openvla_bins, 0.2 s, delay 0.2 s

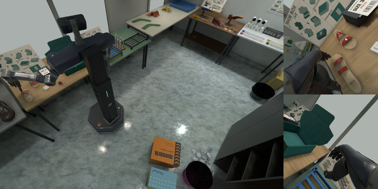R -595 -587 1667, -52 39 76, -81 -51 -30, 50, tips 15 14 124, 21 80 125, 4 79 125, -13 80 121, -27 82 109. L -1209 -64 1305, -4 79 62, 69 47 -55, 96, tips 15 10 123, 21 -103 125, 4 -104 125, -12 -105 122, -28 -103 103. Base. Camera 1976, 5 -59 -80

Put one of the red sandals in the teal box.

128 128 128 128 128 128 133 128 128 128 128 128 128 128 128 128 128 128 128 128 128 128 127 131 133 128 126 126 254 128 128 128 128 128 128 128 128 128 128 128 128 128 128 128 128 128 128
